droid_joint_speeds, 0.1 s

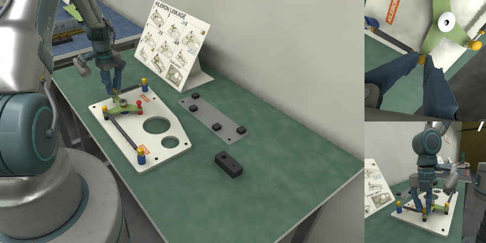R joints -53 58 84 0 39 -50, 407 507 62, 0 0 -100, -97 -22 0, 16. Torso joints 355. Base. Camera 47 -415 684, 47 61 -64, 79 -62 -1

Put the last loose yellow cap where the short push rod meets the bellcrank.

[0.00, 0.00, 0.00, 0.00, 0.00, 0.00, 0.71, 0.000, 0.000, 0.000, 0.00]
